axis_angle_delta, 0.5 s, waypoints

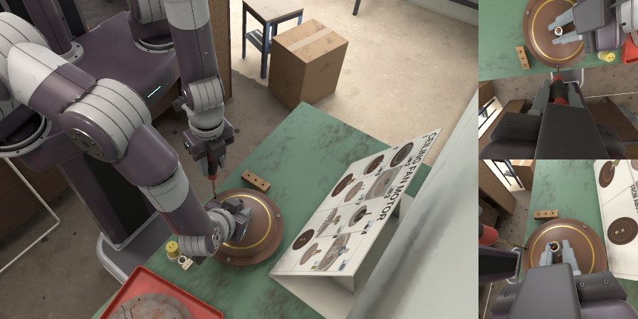R 419 47 102, -12 70 -71, 99 17 -1, 18. L 324 58 195, 1 0 -100, -31 -95 -1, 33. Base. Camera 679 -282 865, -38 47 -80, 78 63 0

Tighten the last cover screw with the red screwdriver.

right position: 0.1 0.1 0.0; rotation: 0.10 0.30 0.95 0.3; gripper: 0.0
left position: 0.0 0.0 -0.3; rotation: -0.05 0.08 -1.00 2.6; gripper: 2.3
base: 0.0 0.1 0.0
